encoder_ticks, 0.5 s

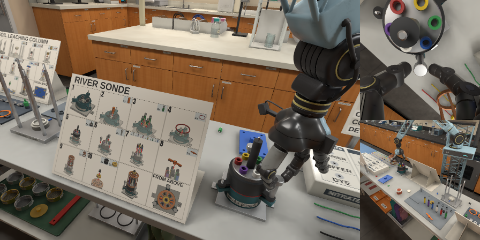R joints 56 47 -10 97 12 37 -17, 374 -624 131, 0 0 -100, 56 -83 0, 29, tips 0 -27 175, 30 123 158, 0 25 178, -30 119 162. Torso joints 604. Base. Camera 3 -413 480, 86 6 -51, 11 -99 6
2685,2584,1933,3155,2189,2467,1856,29,0,-27,175,30,123,158,0,25,178,-30,119,162,604,0,0,2048

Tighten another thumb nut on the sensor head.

2765,2580,2045,3153,2048,2461,1498,29,0,-28,176,30,125,156,0,25,178,-30,125,157,604,0,0,2048
